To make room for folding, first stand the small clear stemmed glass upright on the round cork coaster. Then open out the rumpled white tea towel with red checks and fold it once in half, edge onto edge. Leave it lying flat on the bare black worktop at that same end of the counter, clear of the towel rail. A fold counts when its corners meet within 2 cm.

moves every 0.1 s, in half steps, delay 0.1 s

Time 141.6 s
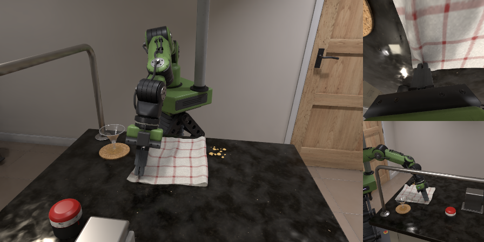C525 R472604387483592465598518500002e481524467

R499494504496500534500
R501494502496500534500
R501494502494498532511
R497492503497498522500
R491492504500500508522
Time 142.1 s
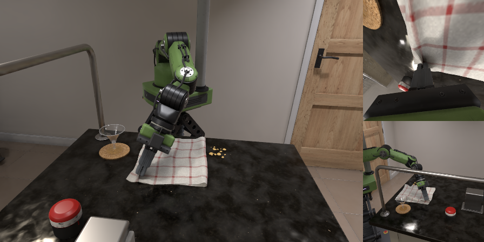C525 R472604387458582461589546500002e496527467

R489490503
R488492505498500500520
R489490503
R489490503500500500511
R489490503
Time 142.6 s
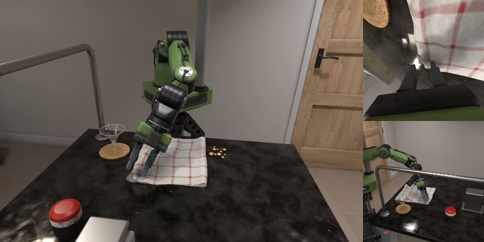C525 R469602387457581461588547499042e496526467

R491492504
R495494503
R497492503
R497476503
R495458505
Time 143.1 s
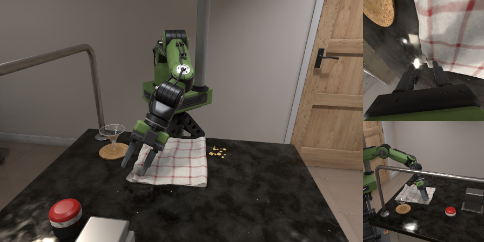C525 R467600387457581461588547500046e495525467

R495446511500502498500
R503442521503502495506
R524446545512504486500
R542454570518504478511
R551458583521506472500
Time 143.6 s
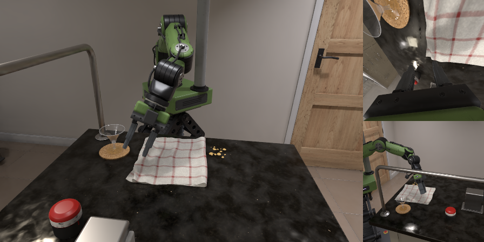C525 R470587393462586466591541500051e493514471

R556460588524506471505
R558462589524506471500
R558460589524506471505
R558460587526506471500
R557460585525506473503
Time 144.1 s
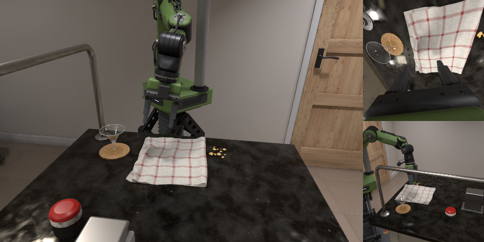C525 R485577416485598486599516501067e488495481

R548466572520504476500
R534474554515504483500
R517486531509502490500
R507494512
hold
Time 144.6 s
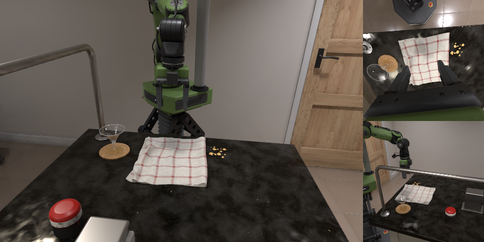C525 R494571429499600499600501500070e483488487

R501498502
hold
hold
R491506487496500501500
R480516466490500499500
R465526442484500500500
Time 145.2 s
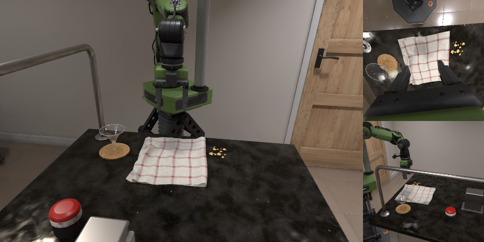C525 R493572427499600498600501500070e483488487

R453534424477500500490
R447540416475500500500
R446544418475500500468
R449546425477500500500
R453546432478500498460
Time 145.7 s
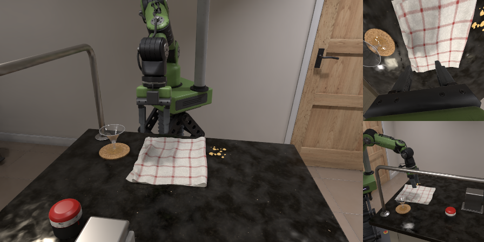C525 R480583406500598479600500500051e477498479

R454548437480500499470
R455548441481500501471
R463540451484500500500
R474528465487500501500
R485512484492500500500
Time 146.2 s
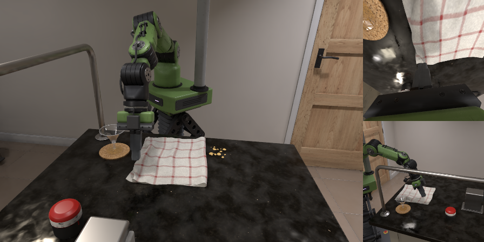C525 R469595390500593465600500500000e471513471

R497502497
hold
hold
R504506484
R506516468
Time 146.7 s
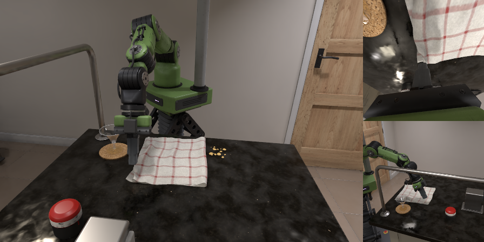C525 R468597389500593462600500500000e470515470

R509524465
R509524471
R508520485
R507516498
R505512503
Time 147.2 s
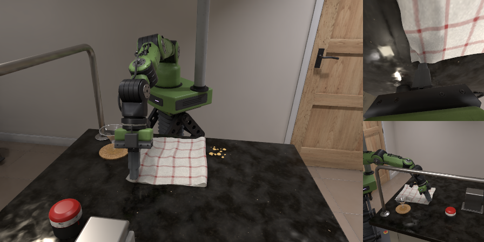C525 R470603381500593463600500500000e475530466

R503508503
R497504503
R489498503
R488484507
R493470511
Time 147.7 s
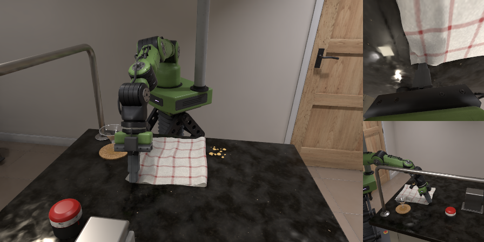C525 R469605381500593462600500500000e474532465

R497464522
R498466532
R499470537
R497476534
R498486524
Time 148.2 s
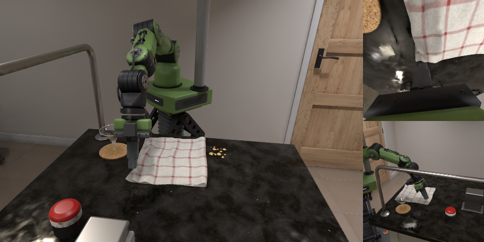C525 R468597387500592462600500500000e471519469

hold
hold
hold
R504496524509502504500e508498500
R511496546516502510500e520488501
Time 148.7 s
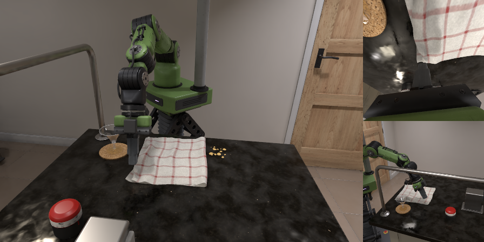C525 R468597389499593463600500499000e470515471

R517496564523502514500
R520498577529504518500
R519496581531504518500
R520496583531504518500
R517502581527504515500
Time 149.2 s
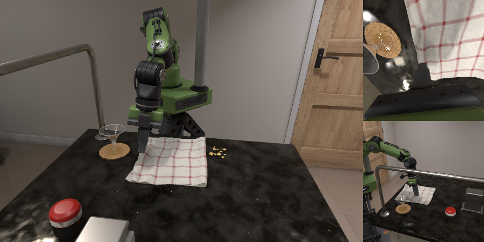C525 R472596407486598485599514498000e479510472

R514508576523504514500
R509520562516502508500
R507530547507500504500
R503530528
R505524514
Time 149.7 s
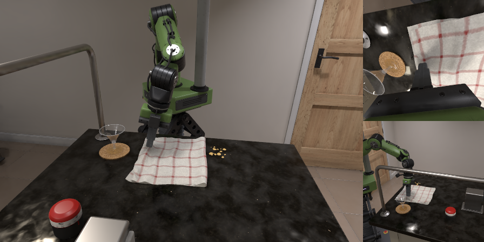C525 R475602423477597500597523499000e484507473

R503518505
R499514504
R493506502
R487500503
R483498502
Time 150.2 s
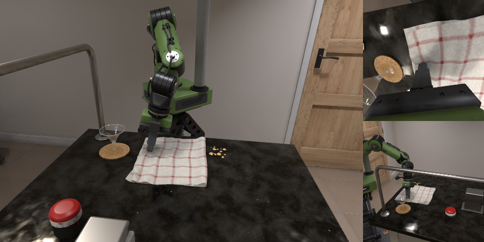C525 R475606423477597500597523499000e484509472

R485498502
R491496504
R497496503
hold
hold
hold
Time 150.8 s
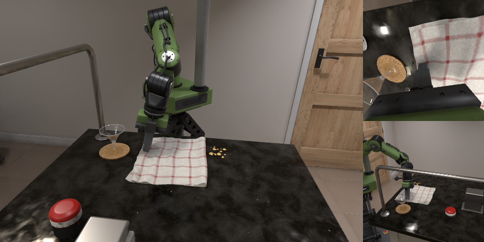C525 R472606423477597500597523499000e482509472

R501476502
R505454503500500500510
R513440507500500498509
R524434510500500494533
R544424513499500487500
R561416520501500482540
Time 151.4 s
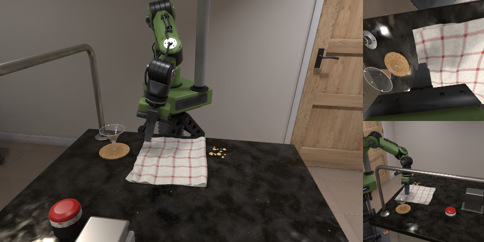C525 R475595424479598500598521499000e483502476

R570414524502500478540
R570416524502500478540
R557430519501500482540
R542448513499500487528
R523472508
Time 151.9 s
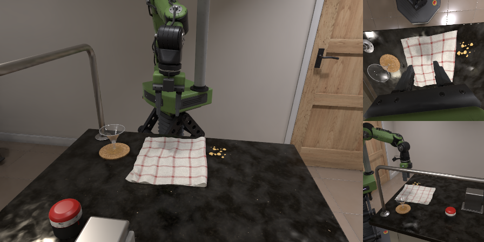C525 R492574428497600499600503500056e482489486

hold
hold
R500498502500500498500
hold
hold
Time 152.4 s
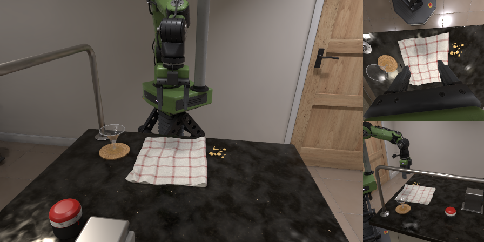C525 R494571429500600499600500500070e482488487

hold
hold
R501498504
hold
R501498502
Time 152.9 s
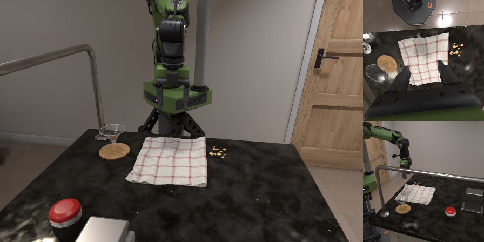C525 R494571429500600500600500500070e482488487

hold
hold
hold
hold
hold
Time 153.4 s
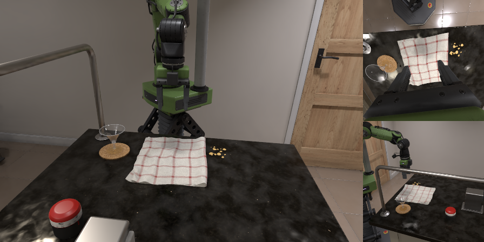C525 R495571429500600499600500500070e482488487

done
